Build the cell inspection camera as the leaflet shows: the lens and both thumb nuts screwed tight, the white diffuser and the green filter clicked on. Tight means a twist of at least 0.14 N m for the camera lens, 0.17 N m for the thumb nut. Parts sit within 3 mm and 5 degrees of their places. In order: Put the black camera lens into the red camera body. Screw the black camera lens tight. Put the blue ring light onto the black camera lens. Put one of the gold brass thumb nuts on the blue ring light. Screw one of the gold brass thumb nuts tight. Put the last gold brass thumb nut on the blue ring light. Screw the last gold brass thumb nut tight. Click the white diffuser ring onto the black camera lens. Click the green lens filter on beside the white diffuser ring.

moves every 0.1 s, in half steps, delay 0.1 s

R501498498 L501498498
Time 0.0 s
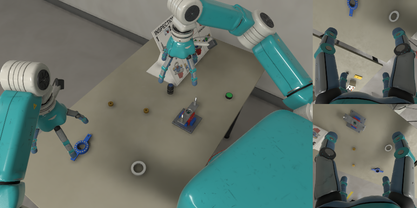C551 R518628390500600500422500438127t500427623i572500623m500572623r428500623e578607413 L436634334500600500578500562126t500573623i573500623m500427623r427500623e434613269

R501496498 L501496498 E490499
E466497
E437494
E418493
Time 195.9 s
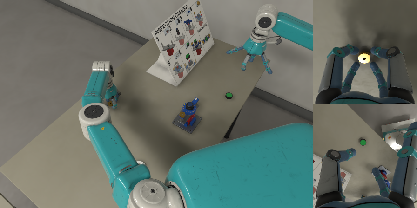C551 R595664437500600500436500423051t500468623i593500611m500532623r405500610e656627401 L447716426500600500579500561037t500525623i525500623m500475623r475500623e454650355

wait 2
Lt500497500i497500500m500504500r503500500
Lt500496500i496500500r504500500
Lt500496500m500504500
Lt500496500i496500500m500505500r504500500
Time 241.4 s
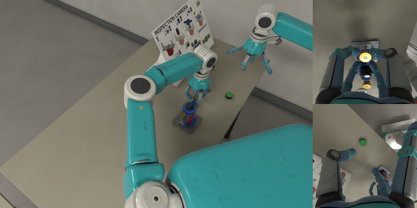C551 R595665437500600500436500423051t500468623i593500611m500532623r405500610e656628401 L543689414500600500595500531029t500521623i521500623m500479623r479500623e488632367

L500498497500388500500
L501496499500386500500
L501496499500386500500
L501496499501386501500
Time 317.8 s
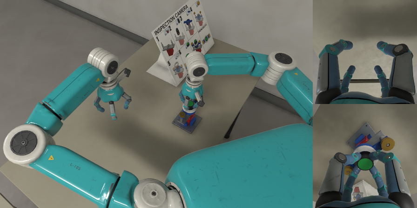C551 R535688403501600500416501554027t500481623i520500623m500521623r480500623e606641405 L463664380500600500599500514067t500540623i540500623m500459624r460500623e425625319

R499498499500510500500m502481491
R500498500501510501500m502481491
R500498500501512501500m502481491
R500498500500510500500m502481491
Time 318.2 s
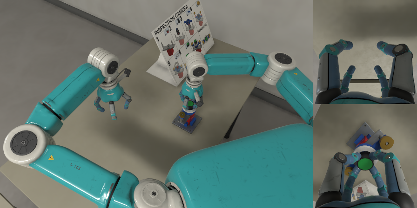C551 R535688403500600501420500560027t500481623i520500623m500521623r480500623e607641405 L463664380500600500599500514067t500540623i540500623m500459624r460500623e425625319

R500498500500506500500m502481491
Rm502481491
Rm502481491r518499491
Rm502481491r518499491
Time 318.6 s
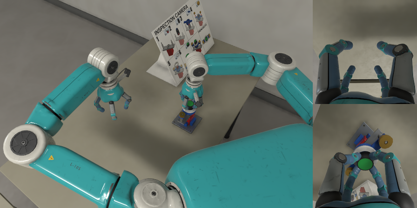C551 R535688403500600500422500563027t500481623i520500623m500521623r480500623e607641405 L463664380500600500599500514067t500540623i540500623m500459624r460500623e425625319

R500498500500502500500m502481491r518499491
R500498500500506500500m502481491r518499492
R500498500500510500500m502481491r518499492
R500498500500510500500m502481491r518499492
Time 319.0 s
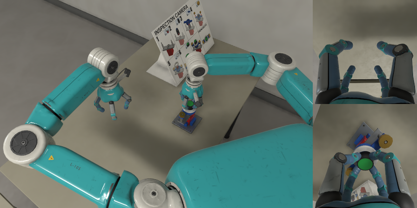C551 R535688403501600500424500565027t500481623i520500623m500521623r480500623e606641405 L463664380500600500599500514067t500540623i540500623m500459624r460500623e425625319

R499498499500510500500i481499490m502481491r518499491
R499498499500512500500i481499490m502481491r518499491
R500498500500512500500i481499490m502481491r518499491
R500498500501512501500i481499491m502481491r518499492
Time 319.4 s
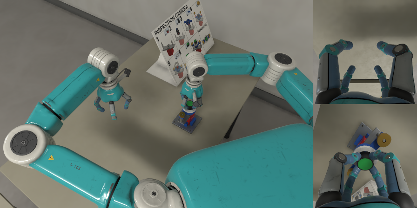C551 R535688403501600500429501571028t500481623i520500622m500521623r480500623e606641405 L463664380500600500599500514067t500540623i540500623m500459624r460500623e425625319

R500498500501510501500i481499491m502481491r518499492
R500498500500508500500i481499491m502481491r518499492
R500498500500506500500i481499490m502481491r518499491
R500498500500506500500i481499490m502481491r518499491
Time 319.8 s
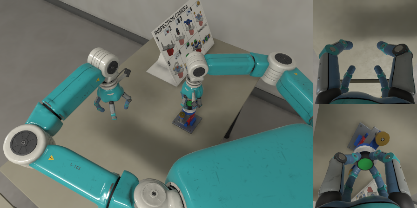C551 R535688403501600500434500575027t500481623i520500623m500521623r480500623e606641405 L463664380500600500599500514067t500540623i540500623m500459624r460500623e425625319

Ri481499490m502481491r518499491
R500498500500504500500i481499490m502481491r518499491
R500498500500504500500i481499491m502481491r518499492
R500498500500508500500i481499491m502481491r518499492
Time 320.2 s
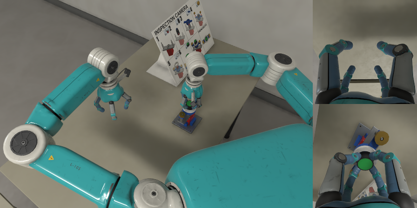C551 R535688403501600500436500577027t500481623i520500622m500521623r480500623e606641405 L463664380500600500599500514067t500540623i540500623m500459624r460500623e425625319

R500498500501510501500i481499491m502481491r518499492
R500498500501510501500i481499490m502481491r518499491
R501498499500512500500i481499490m502481491r518499491
R501498499500512500500i481499490m502481491r518499491
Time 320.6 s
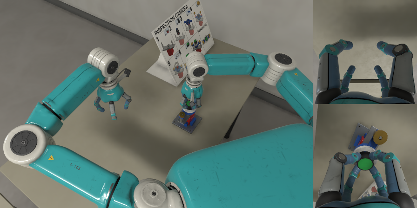C551 R535688403500600500441500581028t500481623i520500622m500521623r480500623e607641405 L463664380500600500599500514067t500540623i540500623m500459624r460500623e425625319

R500498500500510500500i481499490m502481491r518499491
R500498500500508500500i481499490m502481491r518499491
R500498500500506500500i481499490m502481491r518499491
R500498500500504500500i481499490m502481491r518499491
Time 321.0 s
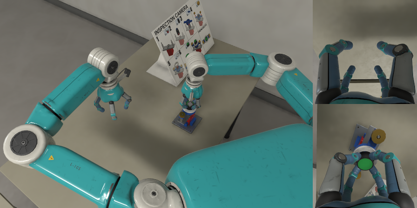C551 R535688403501600500447500585027t500481623i520500622m500521623r480500623e606642405 L463664380500600500599500514067t500540623i540500623m500459624r460500623e425625319

R500498500500504500500i481499491m502481491r518499492
R500498500500504500500i481499491m502481491r518499492
R500498500501506501500i481499490m502481491r518499491
R500498500501508501500i481499490m502481491r518499491
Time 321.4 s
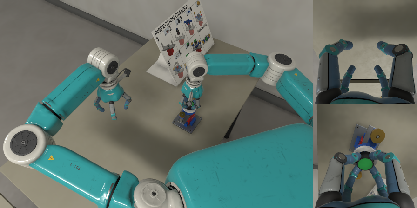C551 R535688403501600500449500586027t500481623i520500622m500521623r480500623e607642405 L463664380500600500599500514067t500540623i540500623m500459624r460500623e425625319

R500498500500510500500i481499490m502481491r518499491
R500498500500510500500i481499490m502481491r518498491
R500498500500510500500i481498490m502481491r518498491
R500498500500512500500i481498491m502481492r518498492e500494500
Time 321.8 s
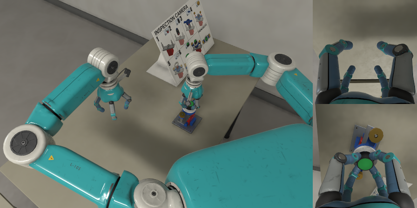C551 R535688403500600500455500589027t500481623i520500622m500521623r480500623e607642405 L463664380500600500599500514067t500540623i540500623m500459624r460500623e425625319

R500498500500512500500i481498491m502481492r518498492
R500498500500508500500i481498491m502481491r518498492
R500498500500506500500i481498491m502481491r518498492
Ri481498491m502481491r518498492
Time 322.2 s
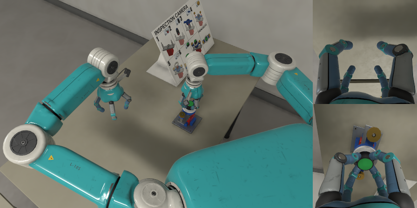C551 R535688403501600500461500592028t500481623i520500623m500521623r480500623e606641405 L463664380500600500599500515067t500540623i540500623m500459624r460500623e425625319

R500498500501504501500i481498491m502481491r518498492
R500498500501504501500i481498491m502481491r518498492
R500498500500504500500i481498491m502481491r518498492
R500498500500508500500i481498491m502481491r518498492
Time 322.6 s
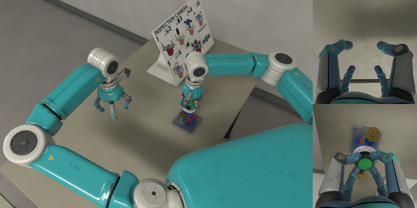C551 R535688403500600500464500593028t500481623i520500623m500521623r480500623e607641405 L463664380500600500599500514067t500540623i540500623m500459624r460500623e425625319

R500498500500510500500i481498491m502481491r518498492
R500498500500510500500i481498491m502481491r518498491
R501498499500512500500i481498490m502481491r518498491
R501498499500512500500i481498491m502481491r518498492
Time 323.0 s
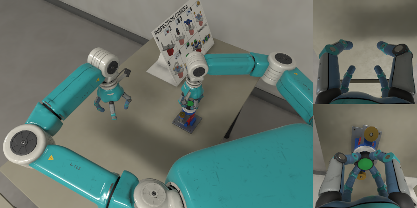C551 R535688403500600500470500595028t500481623i520500623m500521623r480500623e607641405 L463664380500600500599500514067t500540623i540500623m500459624r460500623e425624319

R500498500500510500500i481498491m502481491r518498492
R500498500500508500500i481498491m502481491r518498492
R500498500500506500500i481498491m502481491r518498492
R500498500500504500500i481498491m502481491r518498491
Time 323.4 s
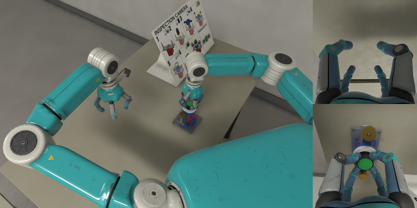C551 R535688403501600500476500597028t500481623i520500623m500521623r480500623e607641405 L463664380500600500599500514067t500540623i540500623m500459624r460500623e425624319

R500498500500504500500i481498491m502481491r518498491
R500498500500504500500i481498491m502481491r518498492
R500498500501504501500i481498491m502481491r518498492
R500498500501508501500i481498491m502481491r518498492
